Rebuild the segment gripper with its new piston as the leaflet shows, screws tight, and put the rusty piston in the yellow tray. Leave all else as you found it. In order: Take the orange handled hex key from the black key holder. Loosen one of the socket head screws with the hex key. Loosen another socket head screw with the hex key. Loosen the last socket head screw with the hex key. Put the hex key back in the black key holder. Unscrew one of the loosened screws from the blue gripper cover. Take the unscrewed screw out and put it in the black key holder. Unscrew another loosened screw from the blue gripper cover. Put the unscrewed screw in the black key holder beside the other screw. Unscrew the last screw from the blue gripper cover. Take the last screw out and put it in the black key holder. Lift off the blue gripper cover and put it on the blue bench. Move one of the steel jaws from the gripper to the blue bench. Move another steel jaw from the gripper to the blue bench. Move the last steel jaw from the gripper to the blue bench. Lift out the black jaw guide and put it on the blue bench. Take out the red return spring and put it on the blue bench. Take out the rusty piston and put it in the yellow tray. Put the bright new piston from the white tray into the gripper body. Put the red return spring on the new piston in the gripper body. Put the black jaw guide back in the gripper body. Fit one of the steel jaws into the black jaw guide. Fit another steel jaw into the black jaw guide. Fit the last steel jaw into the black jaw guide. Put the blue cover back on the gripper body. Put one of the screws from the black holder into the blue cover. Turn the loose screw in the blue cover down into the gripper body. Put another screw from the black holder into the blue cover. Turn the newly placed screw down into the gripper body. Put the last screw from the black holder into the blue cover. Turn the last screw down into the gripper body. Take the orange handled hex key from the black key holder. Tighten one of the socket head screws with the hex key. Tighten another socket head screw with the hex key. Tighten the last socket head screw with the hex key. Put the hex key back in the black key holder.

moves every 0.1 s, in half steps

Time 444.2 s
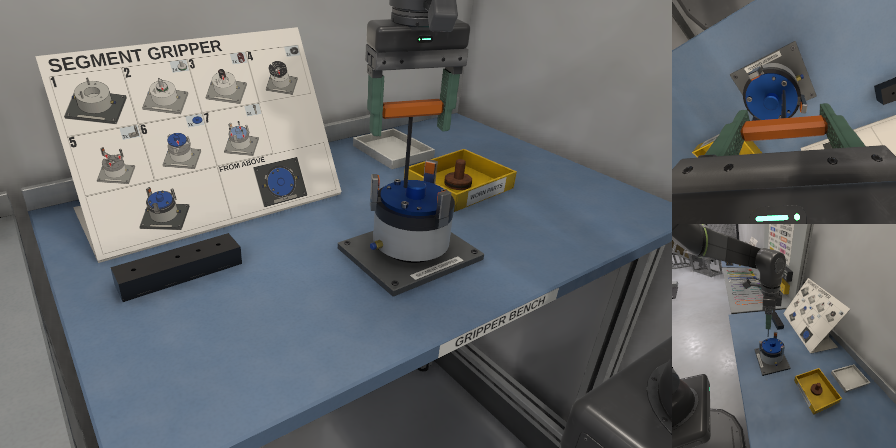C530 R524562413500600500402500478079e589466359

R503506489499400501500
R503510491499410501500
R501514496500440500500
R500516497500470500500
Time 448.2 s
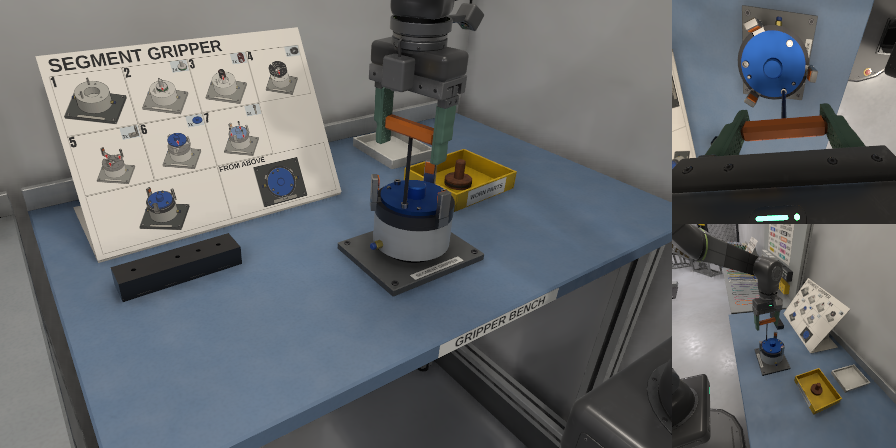C530 R524568412500600500562500422079e588466360

R501504499500608500500
R501504499500608500500
R501504499500596500500
R501504499499576499500
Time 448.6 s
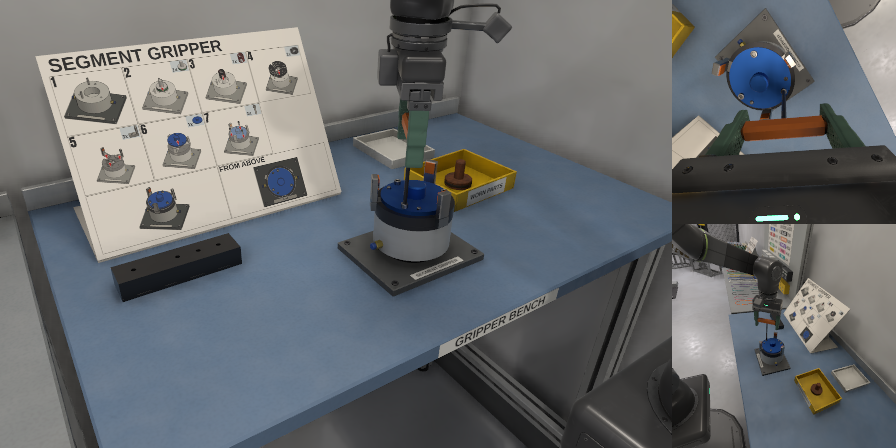C530 R524568412500600500494500400079e587466360

R501504499499554499500
R503504500499538501500
R503504500499522501500
R501504499500510500500
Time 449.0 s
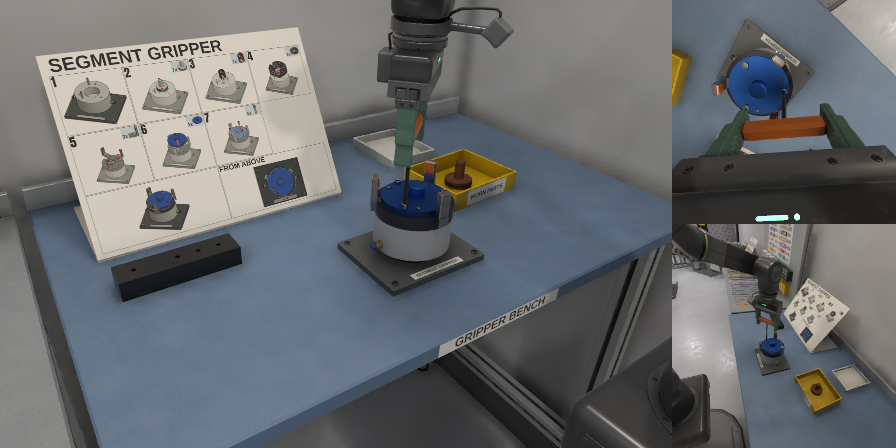C530 R524568412499600500470500405079e588466360

hold
hold
hold
R503496500499488499500
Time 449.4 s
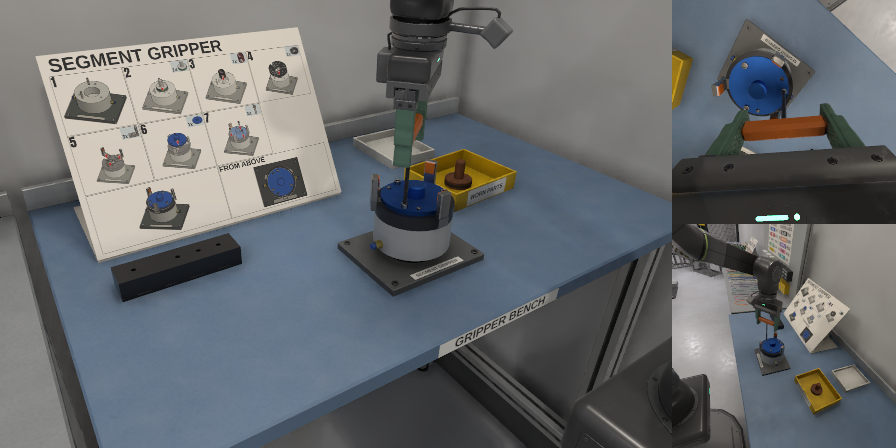C530 R524568412500600501471501404079e587466360

R501488499499472499500
R501488499500442500500
R503494500499412501500
R503498500500398500500
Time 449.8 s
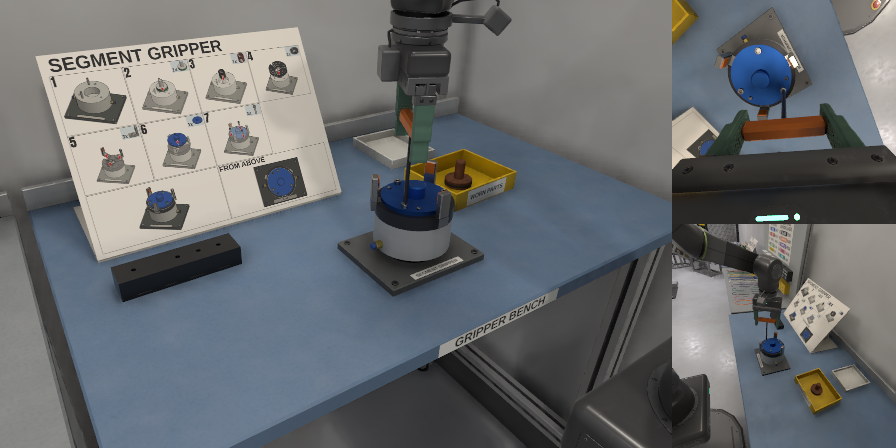C530 R524567412500600500520500402079e588466359

R501498501500398500500
R501498499500398500500
R503498500500398500500
R503500500500396500500
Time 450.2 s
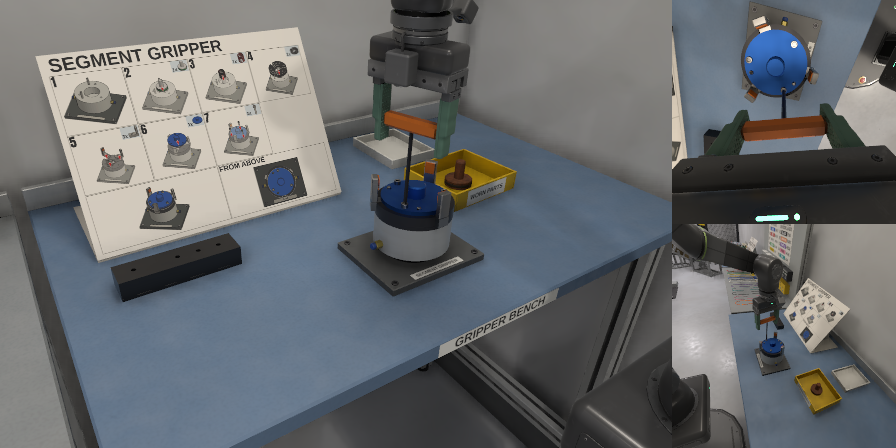C530 R524567412500600500582500443079e588466359

R501500501500396500500
R501500501500398500500
R501498499500398500500
R501498499500396500500
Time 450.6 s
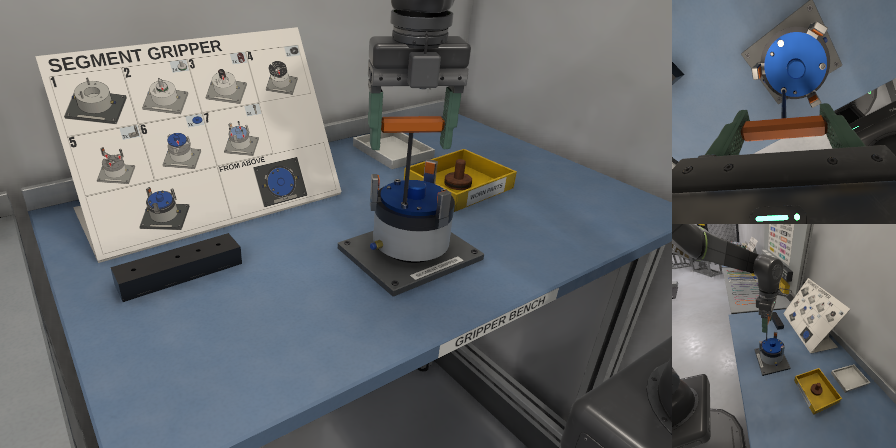C530 R524567412500600500599500517079e588466359

R500498500500396500500
R501498501500396500500
R503500500500396500500
R503500500500398500500
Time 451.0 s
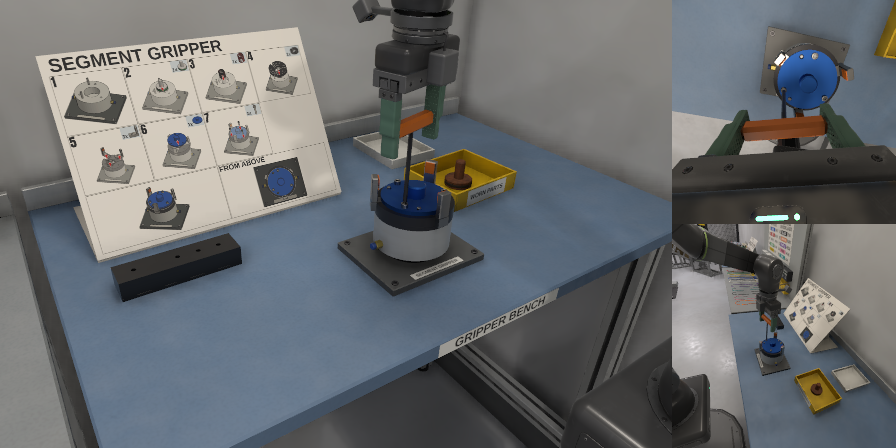C530 R524567412500600500559500581079e588466360

R501498499500398500500
R500498500500396500500
R500498500500396500500
R503500500501398501500
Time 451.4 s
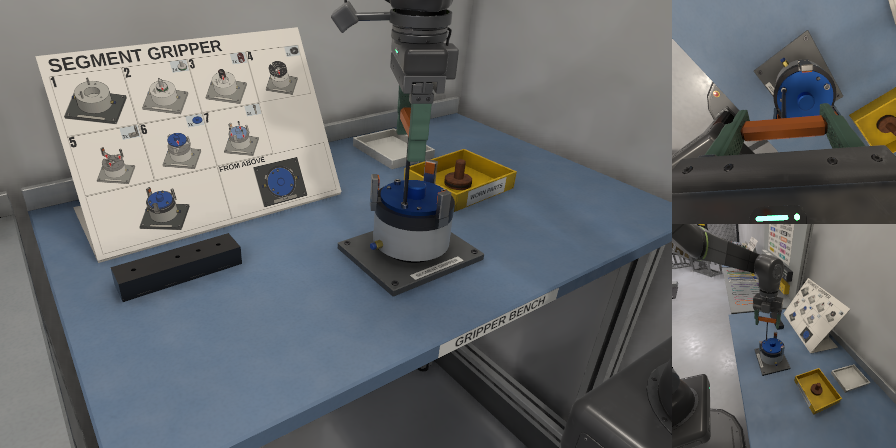C530 R524567412500600500486500599079e588466360

R501500499501398501500
R501500499500396500500
R500498500501402499500
R501498501500440500500
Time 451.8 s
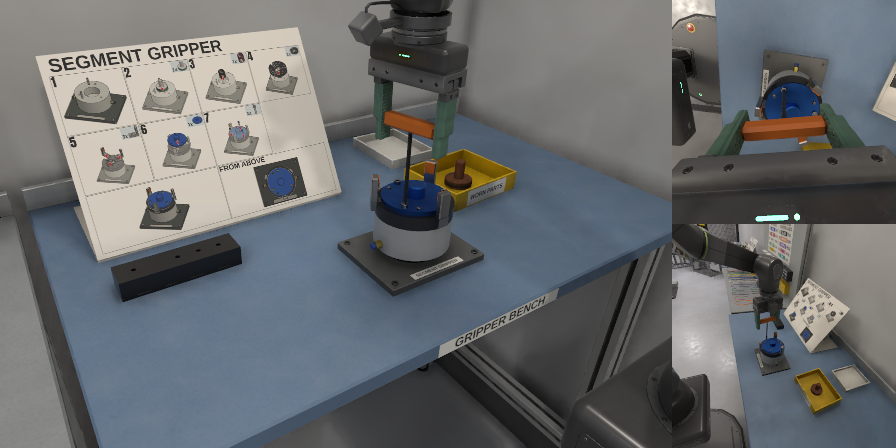C530 R524567412500600500424500565079e588466360

R501500499500478500500
hold
hold
R503500500
R503502500
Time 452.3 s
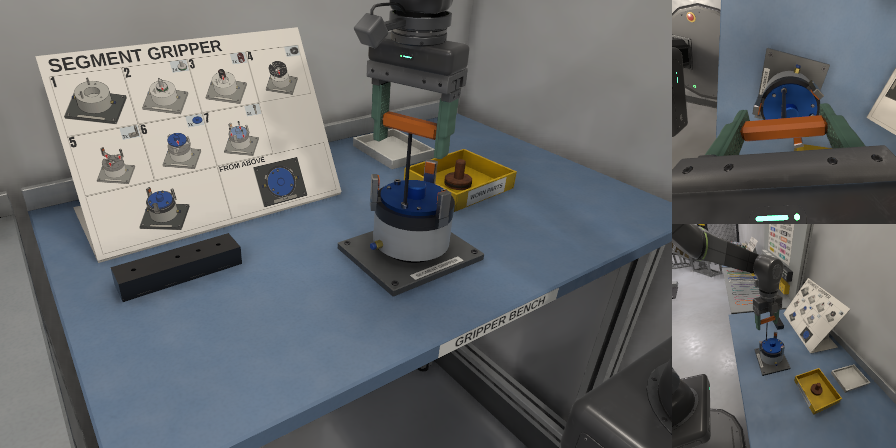C530 R524567412500600500422500562079e588466360

R501508501500506500500
R501512501500518500500
R503508500500548500500
R503502500500580500500
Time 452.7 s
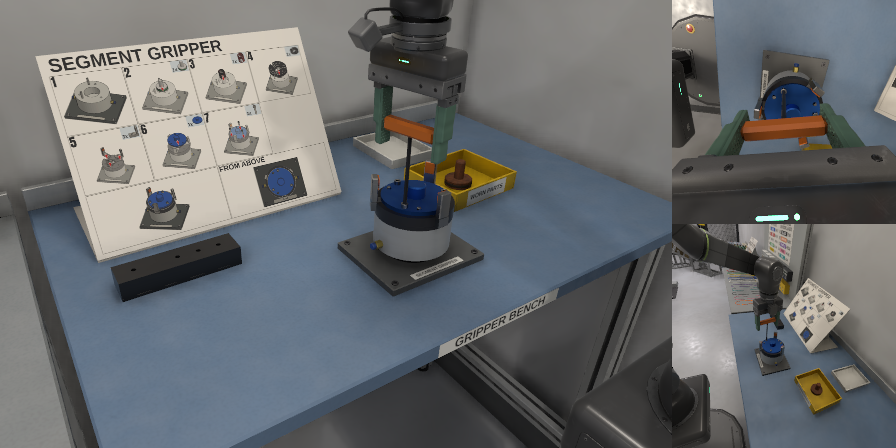C530 R524568412500600500434500575079e587466360

R503502500500596500500
R503502500500600500500
R501502499500600500500
R501504499500600500500
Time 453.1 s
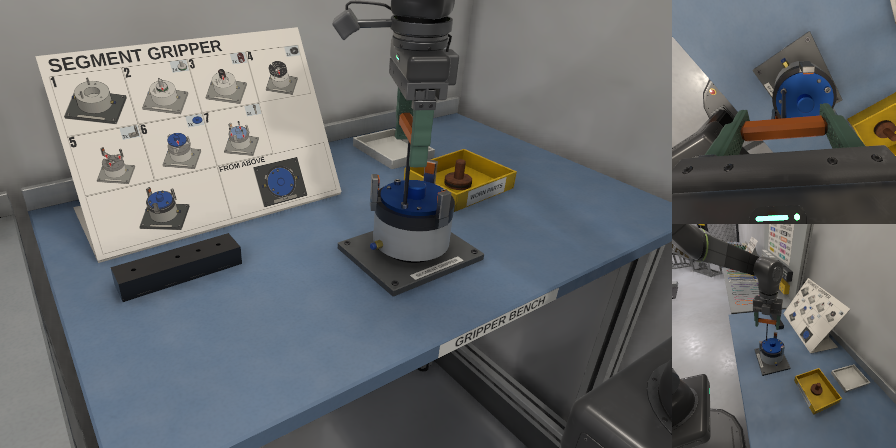C530 R524568412500600500500500600079e587466360

R501504499500600500500
R501504499500600500500
R500502500500600500500
R500502500500598500500
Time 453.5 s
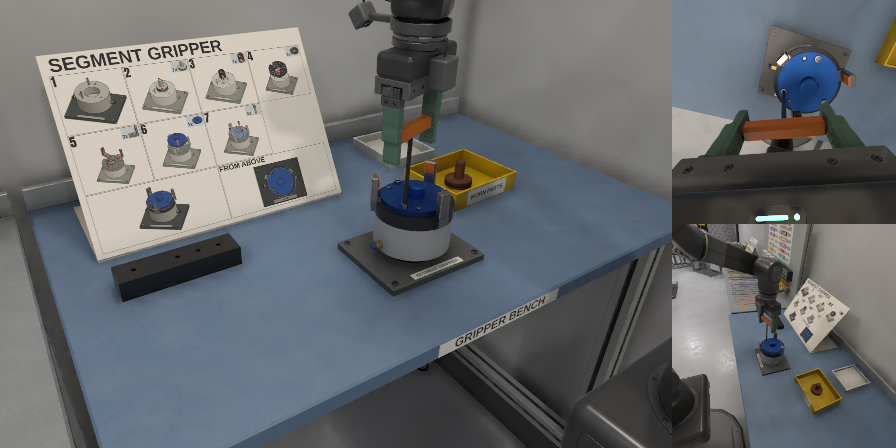C530 R524569412500600500567500574079e587466360

R503502500500582500500
R503502500500564500500
R503502500500546500500
R501502499500530500500
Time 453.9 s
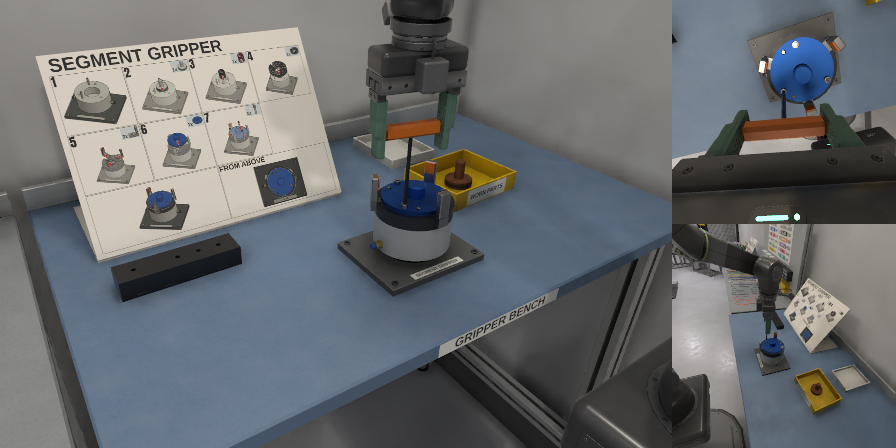C530 R524569412500600500594500533079e587466360

R501502499500516500500
hold
hold
R503502500500530500500
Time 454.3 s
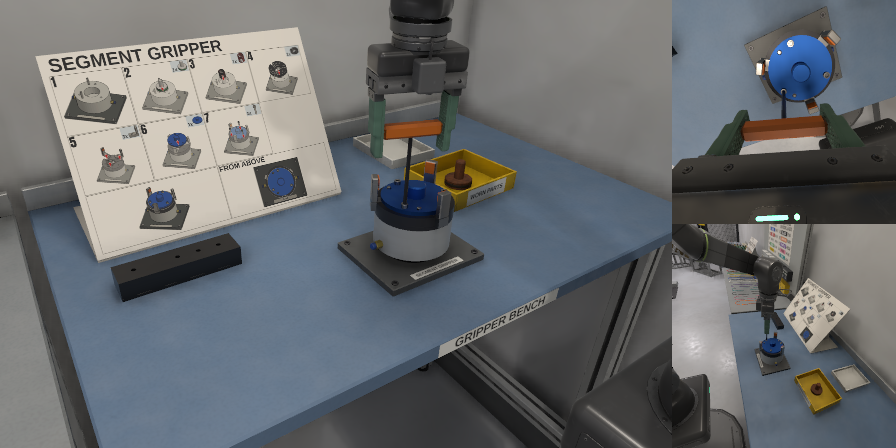C530 R524569412500600500596500526079e587466360

R503502500500562500500
R503502500500574500500
R503502500500576500500
R501502499500578500500
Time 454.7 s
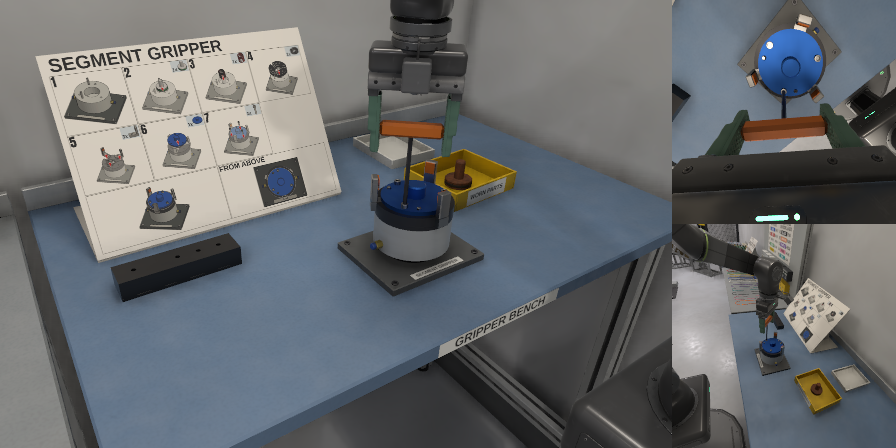C530 R524569412500600500598500479079e587466360

R501502499500576500500
R504502498500570500500
R504502498500562500500
R503502500500548500500
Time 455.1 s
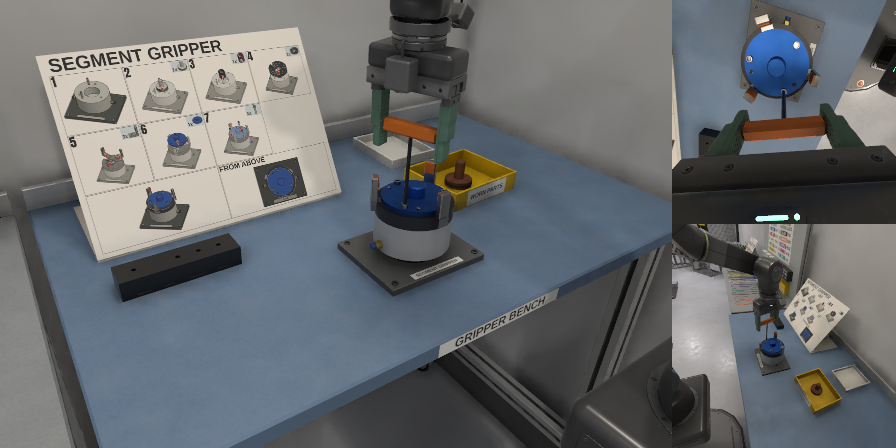C530 R524569412500600500579500439079e587466360

R503502500500534500500
R503502500500520500500
hold
hold
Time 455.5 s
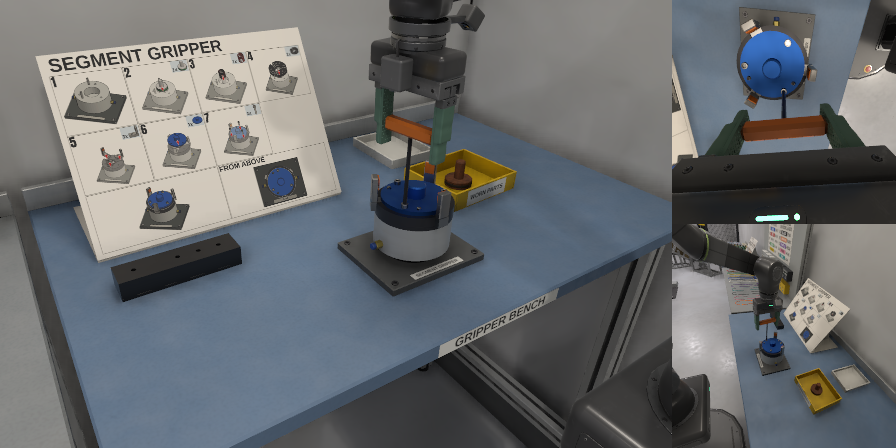C530 R524569412500600500567500426079e587467360

R503492500500494500500
R504482501500478500500
R506476503501450501500
R507478501501424501500
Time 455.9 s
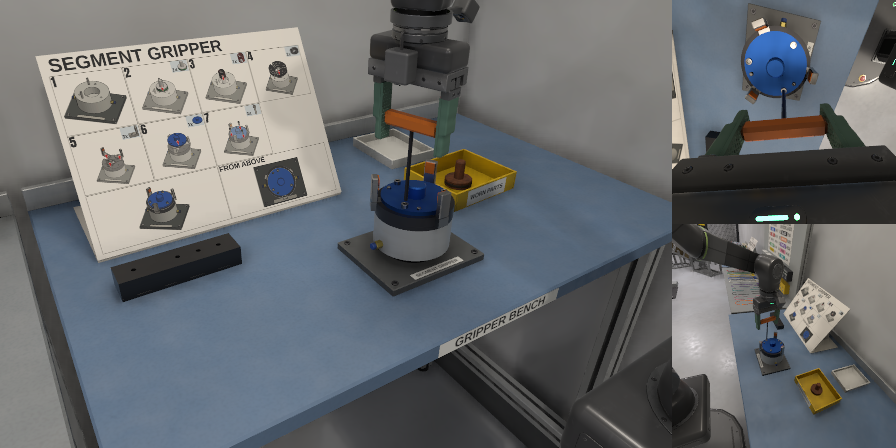C530 R525566412500600500580500439079e589466359

R509486503500406500500
R509488505500398500500
R511490505500396500500
R514492505500396500500
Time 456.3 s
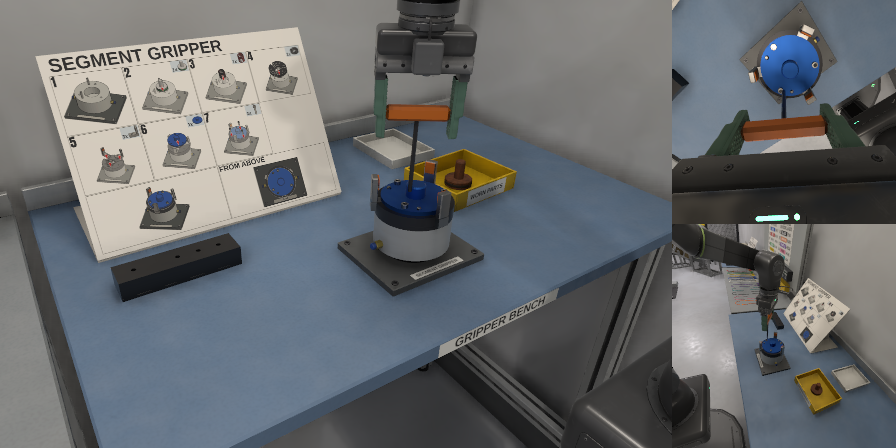C530 R526563413500600500600500508079e591466359

R516494507501396499500
R516494507501394499500
R516494507500394500500
R514494508500394500500
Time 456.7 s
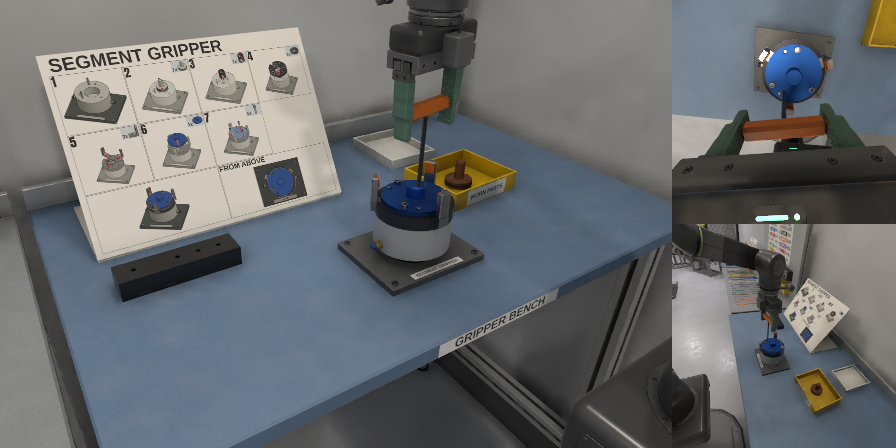C530 R529562415500600500565500576079e592465358

R514496508500394500500
R513496510501394499500
R513496510501396499500
R514496508500396500500
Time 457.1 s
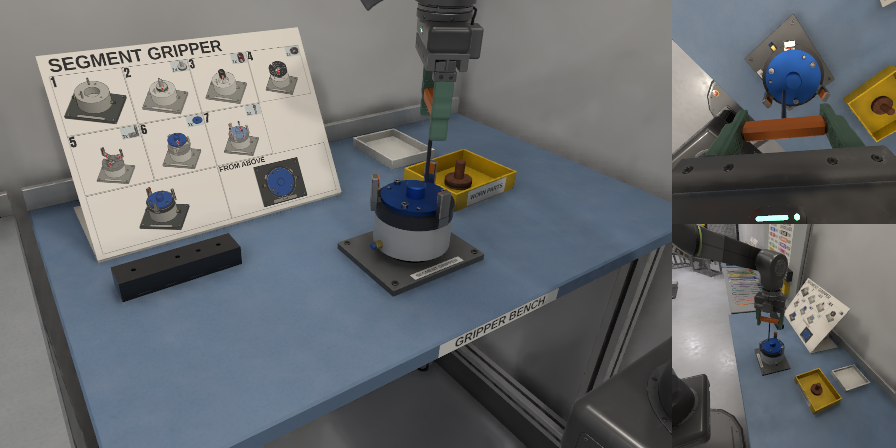C530 R532561417500600500492500600079e593465358

R514498508500394500500
R516500509500394500500
R514502508500394500500
R514500508500394500500
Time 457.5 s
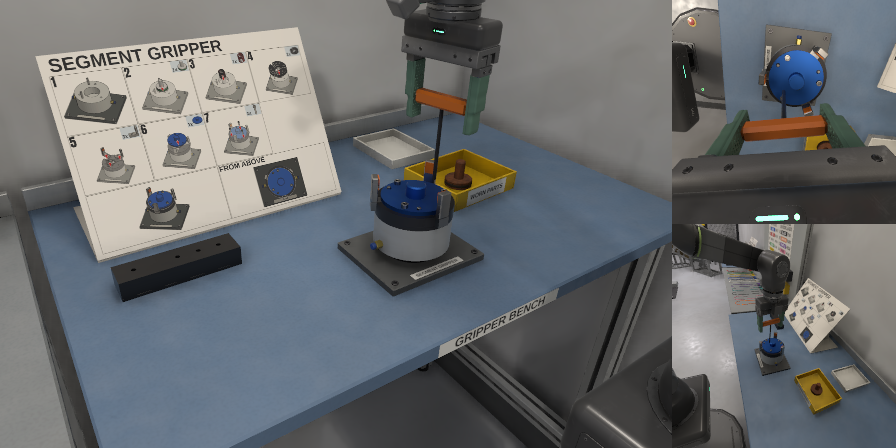C530 R534561418500600500430500572079e594465358

R514502508500394500500
R514504508500394500500
R516504507500394500500
R514506505501396501500
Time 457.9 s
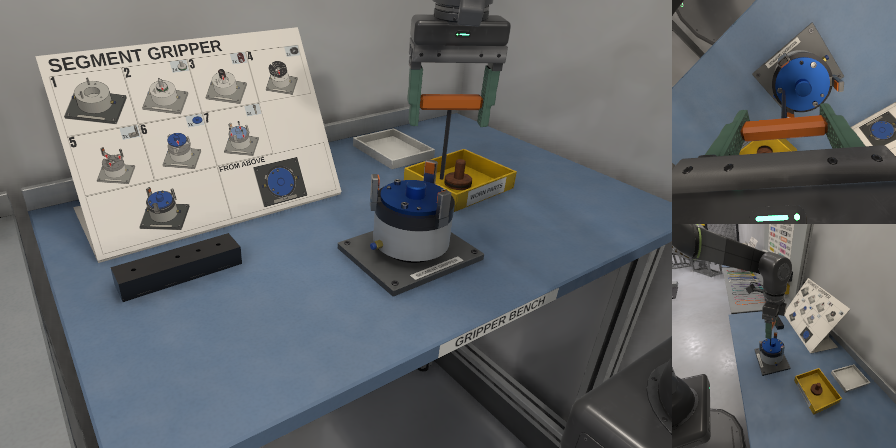C530 R538562420500600500400500491079e595465359

R511508505501404501500
R507510504500414500500
R504514501500442500500
R501516499500472500500
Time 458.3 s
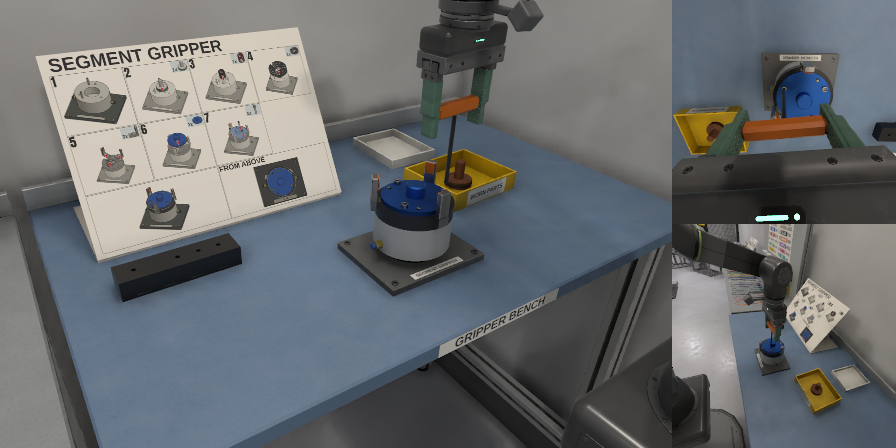C530 R539565421500600500423500436079e594465359

R501510499
R500504500500498500500
hold
hold
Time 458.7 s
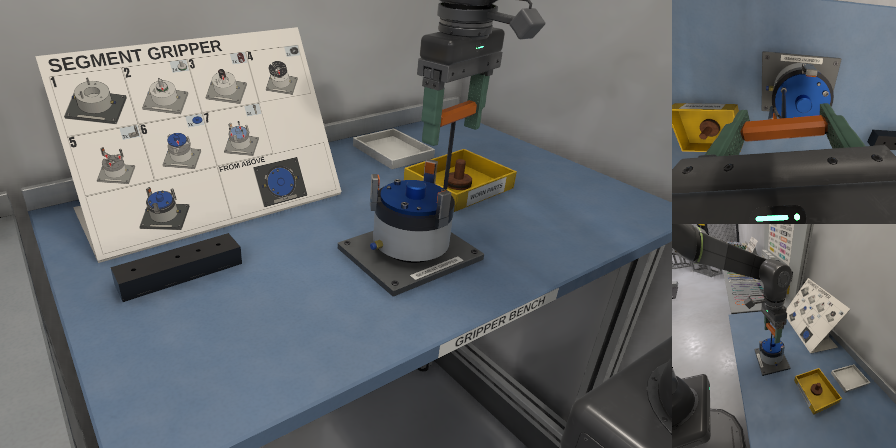C530 R539566421500600500426500433079e594465360

R501502499
R501506499
R500508500500506500500
R500510500500518500500
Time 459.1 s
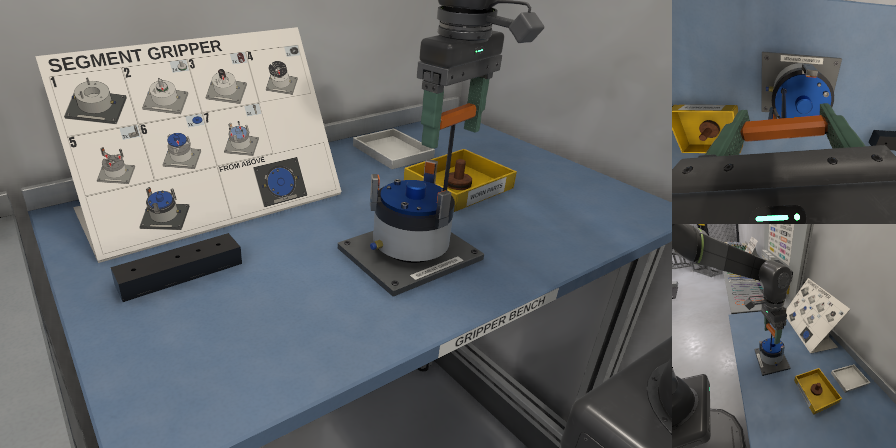C530 R539567421500600500426500433079e593466360

R501508499500552500500
R501504499500586500500
R501504499500602500500
R501504499499606499500
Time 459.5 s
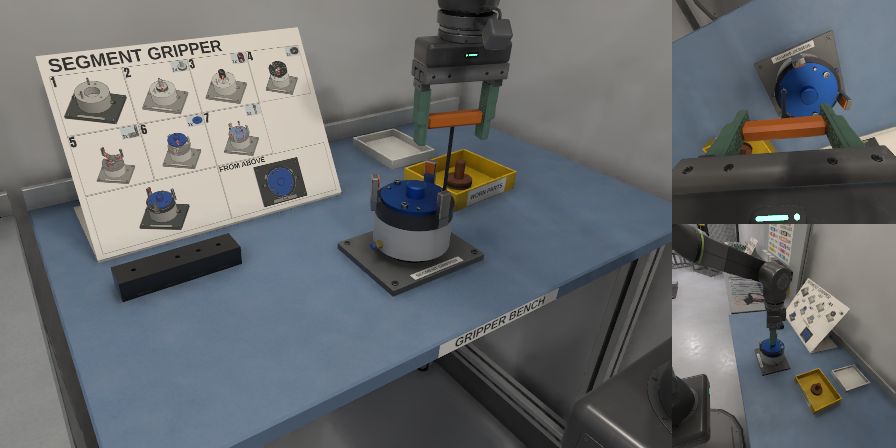C530 R539568421500600501402500482079e593466360

R501504499499608499500
R501504499499608501500
R501504499499608501500
R501504499500608500500
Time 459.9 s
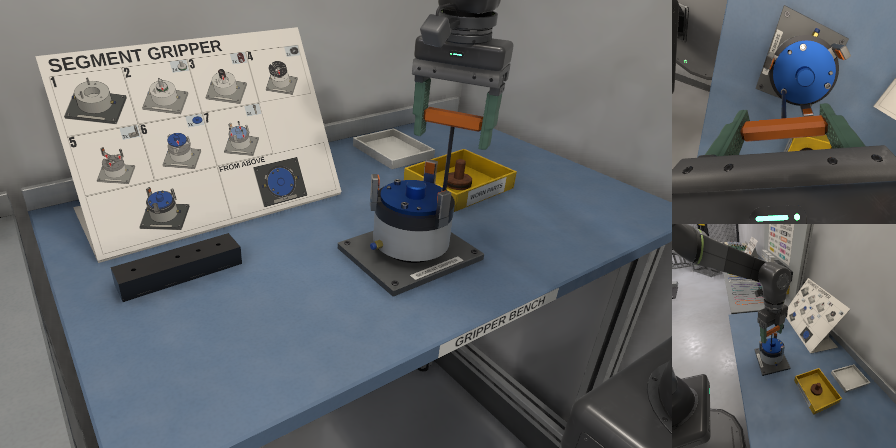C530 R539568421499600501413499550079e593466360

R501504499499608499500
R501504499499608501500
R501504499499608501500
R500504500499608499500
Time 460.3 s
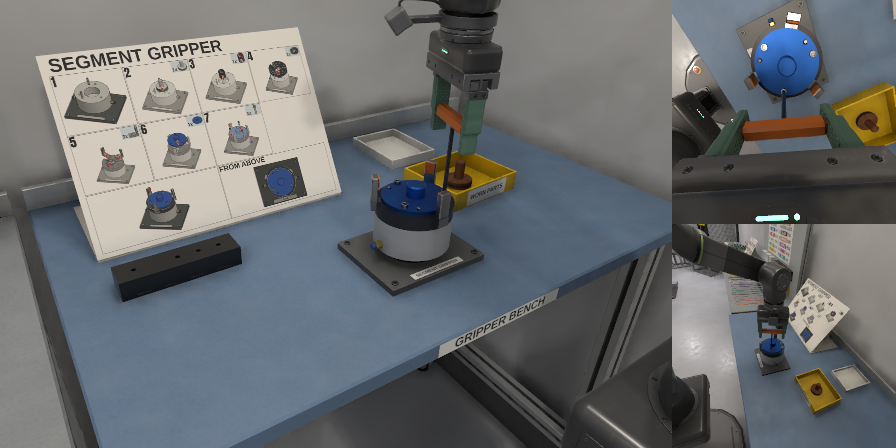C530 R539568421499600501485499599079e593466360

R500504500499608499500
R503504500500608500500
R503504500501606501500
R503504500500606500500
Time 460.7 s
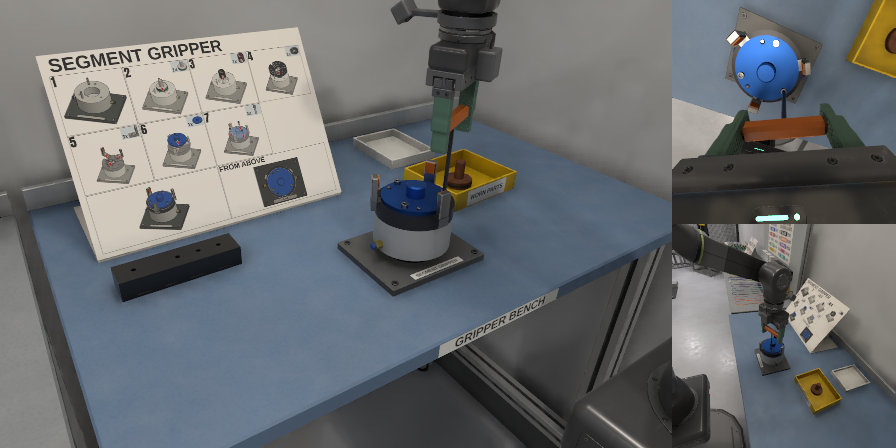C530 R539568421500600501560500580079e593466360

R503504500500608500500
R503504500500608500500
R501504499500608500500
R501504499499608499500
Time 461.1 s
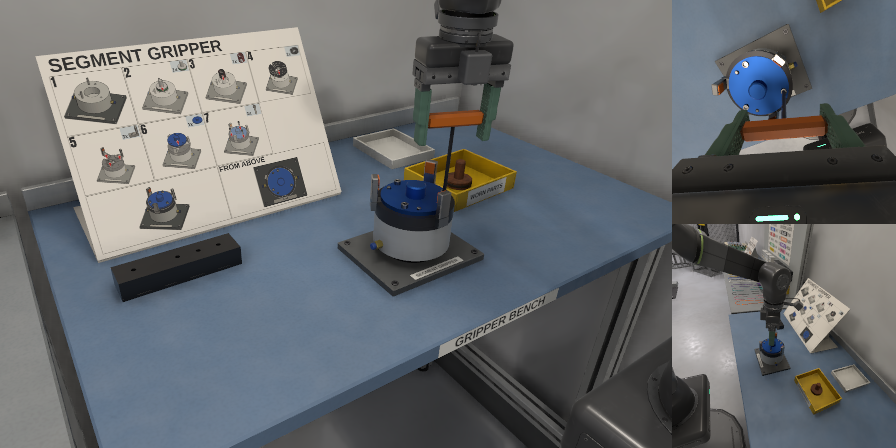C530 R539568421500600500597500524079e593466360

R501504499499608499500
R503504500500608500500
R503504500500608500500
R501504499500608500500
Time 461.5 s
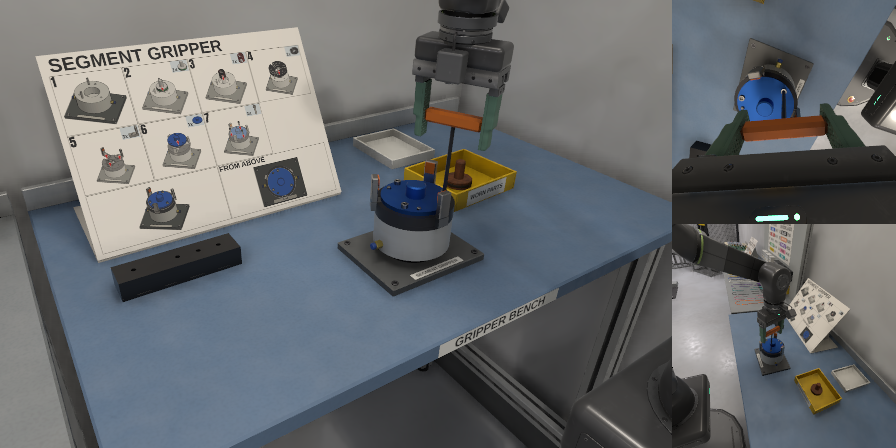C530 R539568421499600500579501439079e593466360

R501504499499608499500
R501504499499608499500
R501504499499608499500
R503504497500604500500
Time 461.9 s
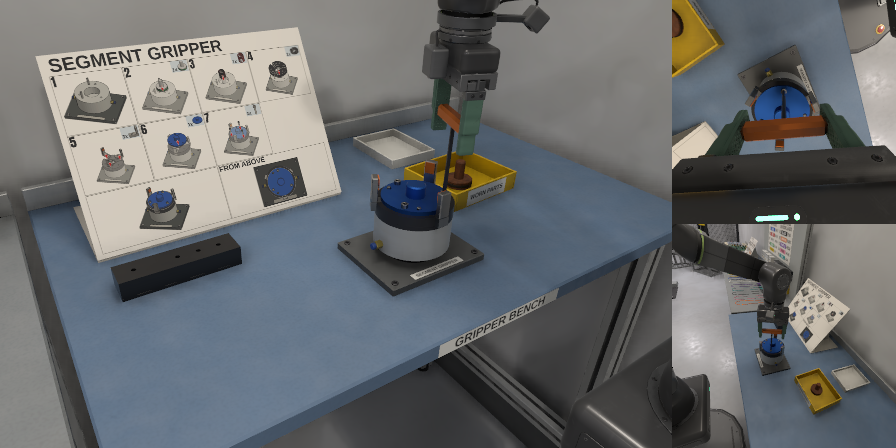C530 R539568421500600500511500401079e593466360

R503504497500586500500
R501504499499566499500
R501504499499546499500
R501502499499530499500
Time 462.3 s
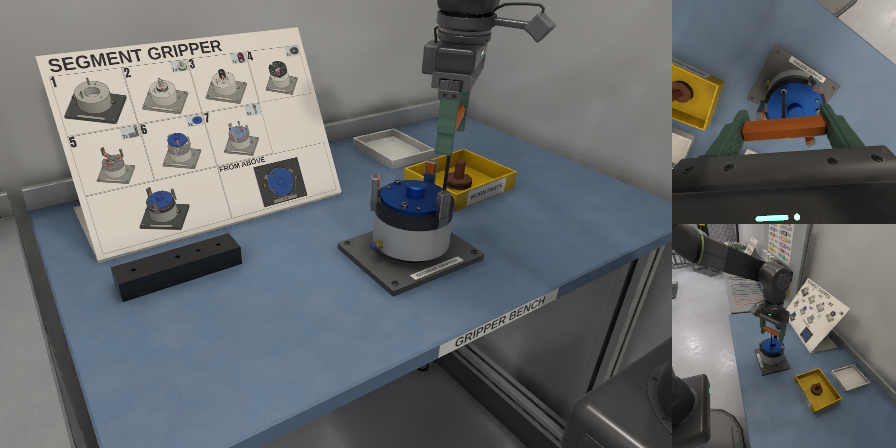C530 R539569421500600500461500408079e593466360

hold
hold
hold
R501494499499490501500
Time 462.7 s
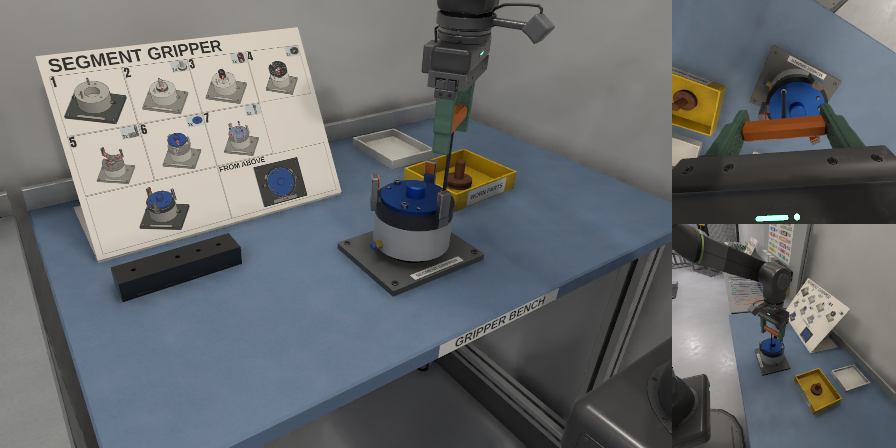C530 R539569421500600500456500410079e593466360

R501486499500472500500
R501486499500442500500
R501494499500414500500
R503500500499400499500
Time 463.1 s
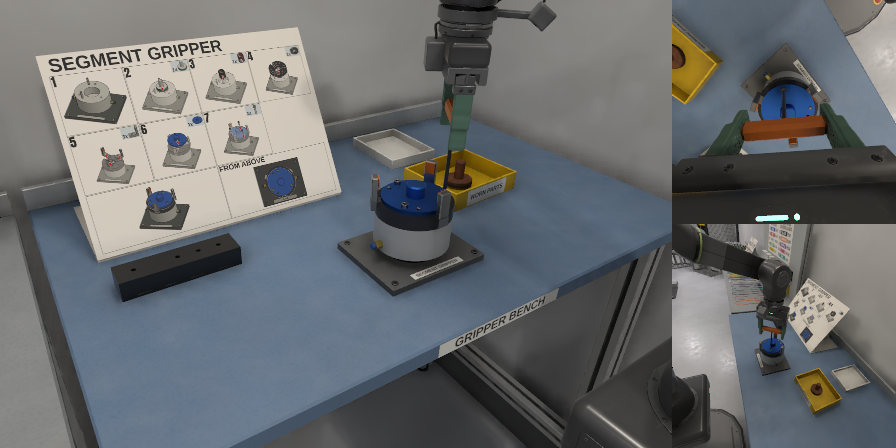C530 R539567421500600500504500400079e594465359

R503500500499396499500
R501500499500396500500
R501500499500398500500
R501498499500398500500
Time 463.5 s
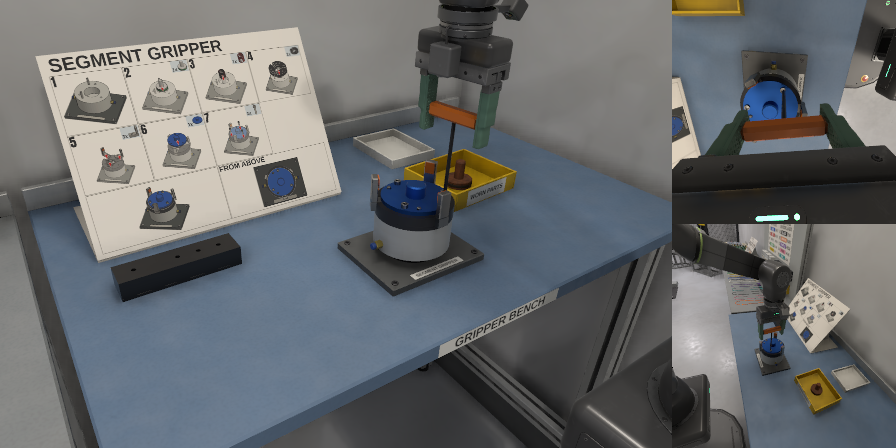C530 R539567421500600500573500431079e594465360

R501498501500396500500
R501500501500396500500
R501500499500398500500
R501500499500398500500
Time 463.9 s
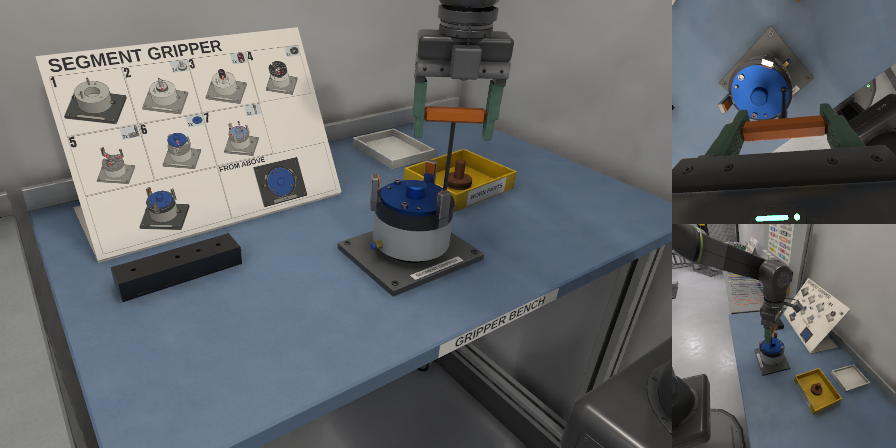C530 R539567421500600500600500501079e594465360

R500500500500396500500
R501500501500396500500
R501498501500396500500
R501498499500398500500
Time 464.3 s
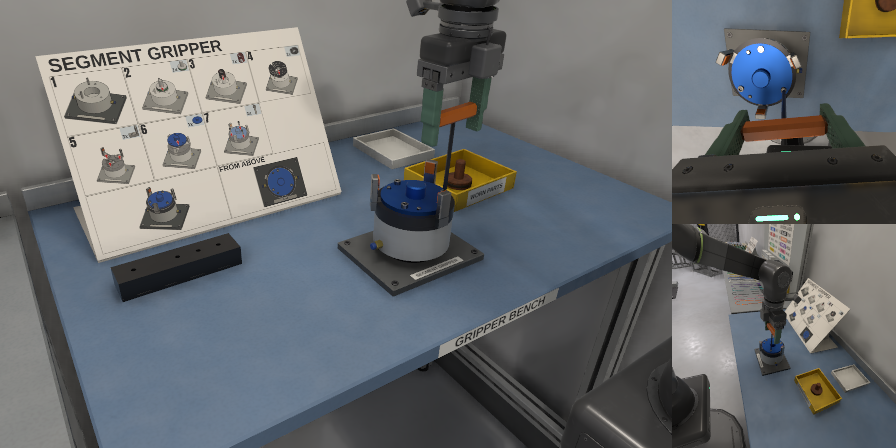C530 R539567421500600500571500571079e594465360

R501498499500398500500
R501498499500396500500
R500498500500396500500
R500500500500396500500
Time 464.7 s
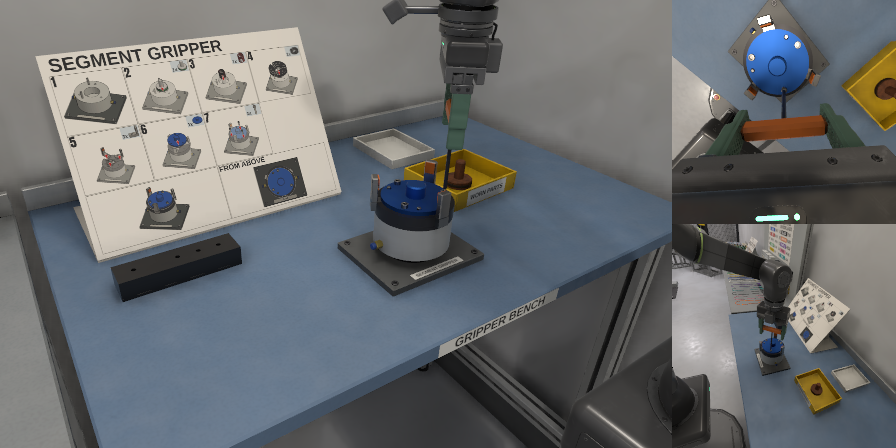C530 R539567421500600500502500600079e594465360

R500500500500396500500
R501498499500398500500
R501498499501404501500
R501500499501440501500
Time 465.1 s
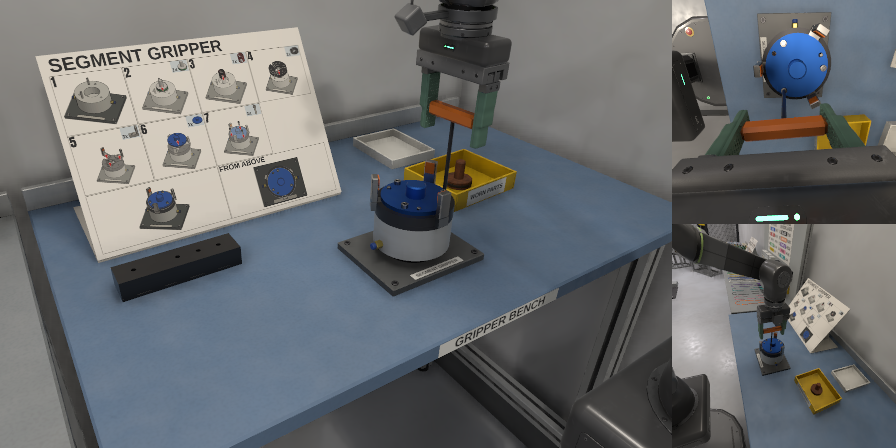C530 R539567421499600500436500577079e594465360

R501500499500478500500
hold
hold
R501502501
R501504501
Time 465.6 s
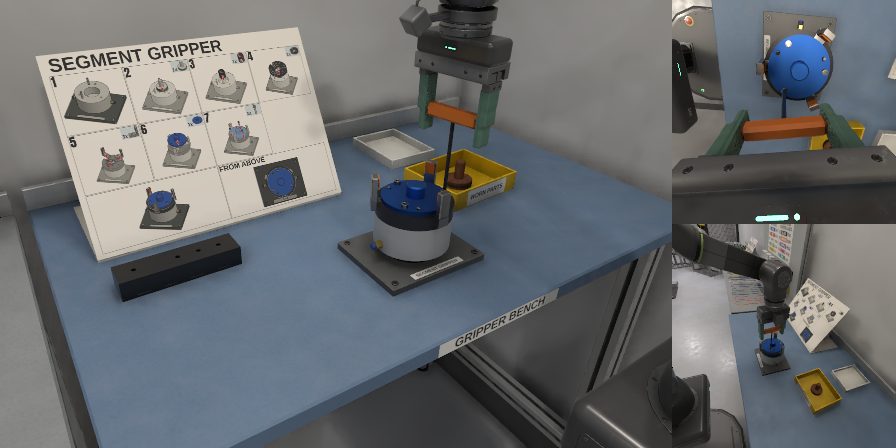C530 R539567421500600500433500574079e593465360

R501508501500506500500
R501510499500518500500
R501508499500552500500
R501502499500586500500
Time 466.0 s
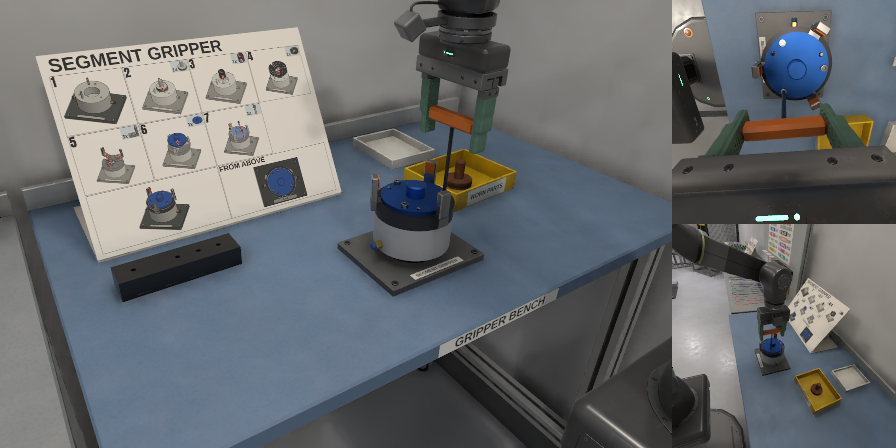C530 R539569421500600500448500585079e593466360

R501504499500602500500
R500504500500606500500
R500504500499608499500
R500504500499608499500
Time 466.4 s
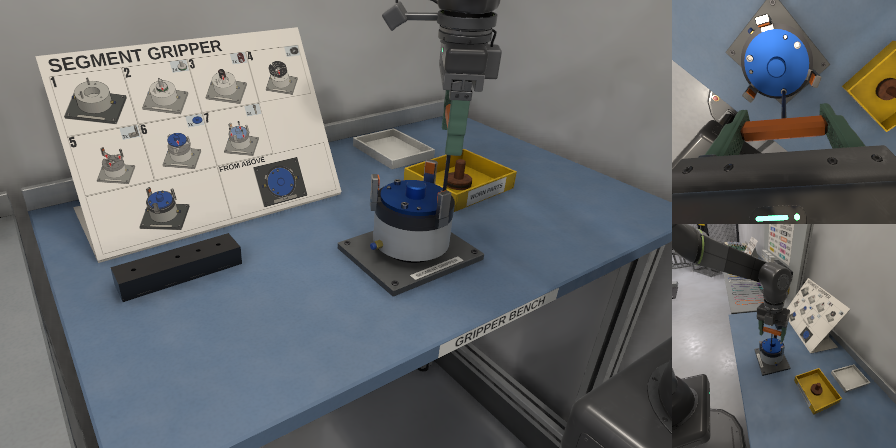C530 R539569421500600500512500599079e593466360

R501504499500608500500
R501504499500604500500
R503504500500588500500
R503504500500566500500
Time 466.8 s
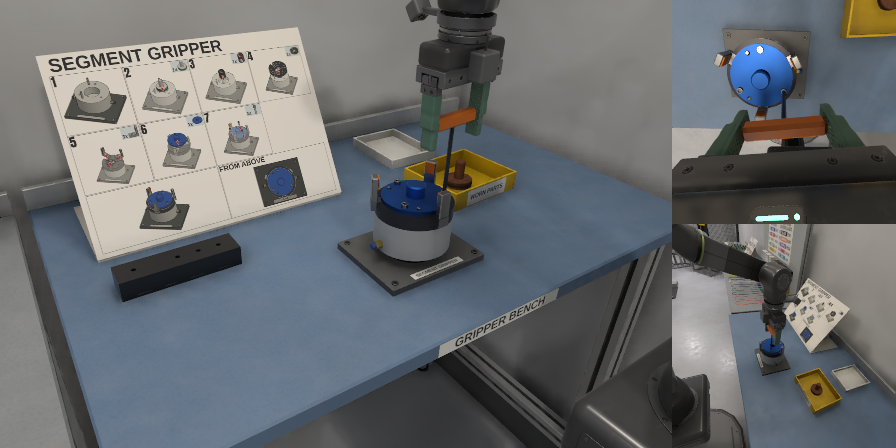C530 R539569421500600500582500558079e593466360

R503504500500546500500
R501504501500530500500
R500504500500516500500
hold
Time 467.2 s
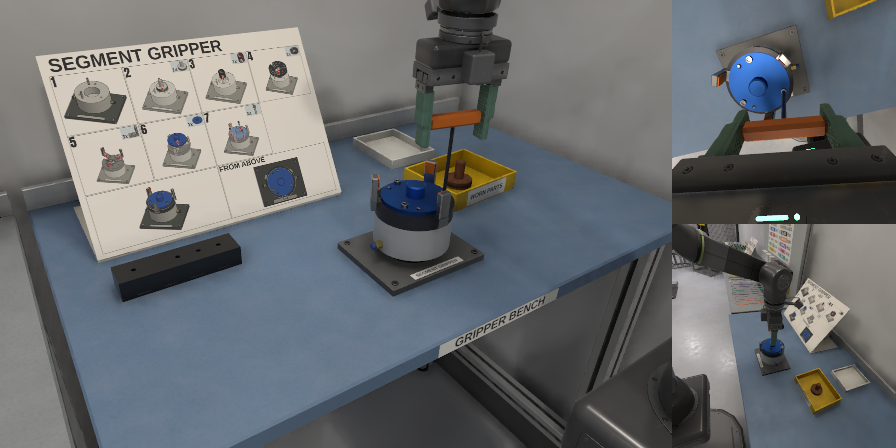C530 R539569421500600500593500536079e593466360

hold
R501504501500530500500
R501504501500562500500
R500502500500574500500
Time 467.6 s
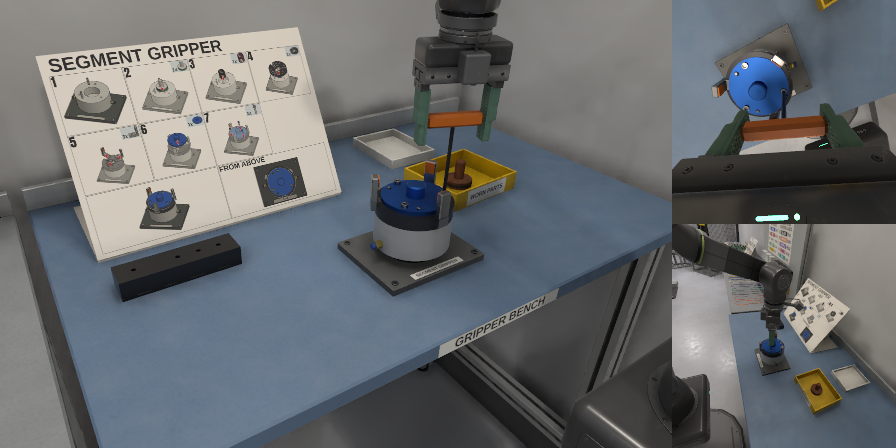C530 R539569421500600500598500522079e593466360

R500502500501576499500
R501502499500576500500
R503502500500574500500
R503502500500570500500
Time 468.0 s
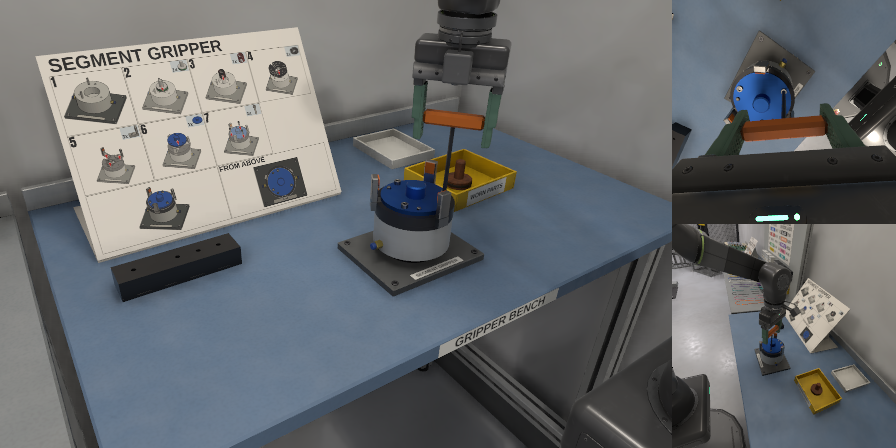C530 R539569421500600500592500462079e593466360

R501502499500562500500
R501502499500546500500
R503502500500532500500
R503504500500520500500
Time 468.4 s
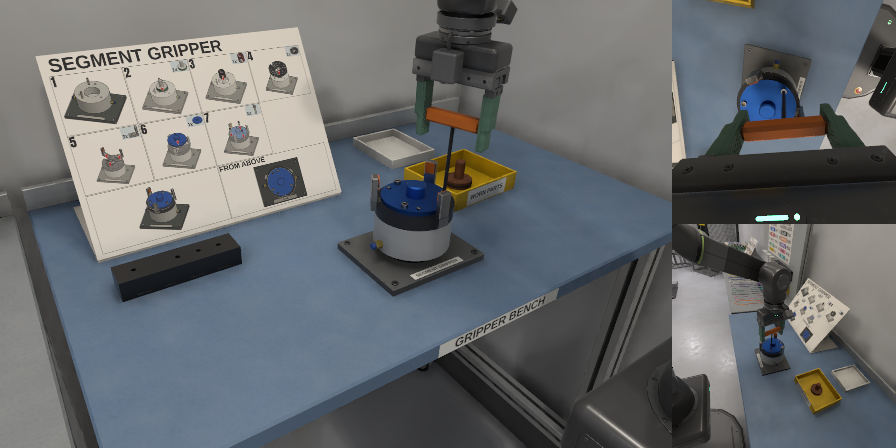C530 R539569421500600500575500434079e593466360

hold
hold
R501504501500526500500
R501504501500546500500
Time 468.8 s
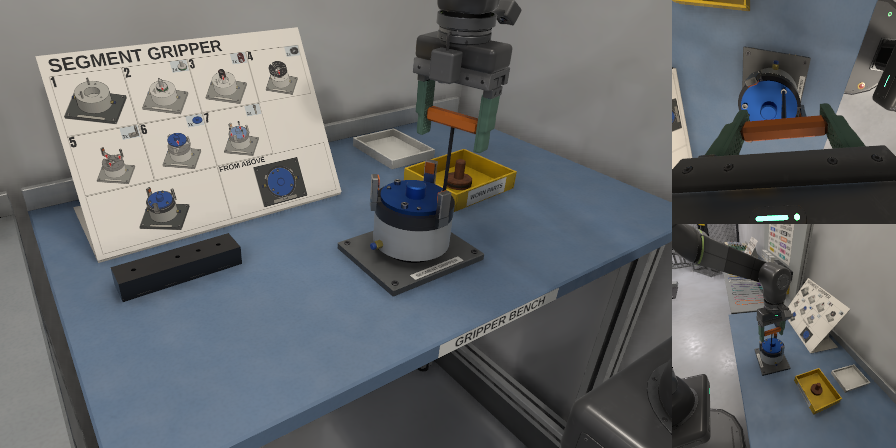C530 R539569421500600500569500428079e593466360

R503504500500544500500
R503504500500534500500
hold
R503502500500510500500
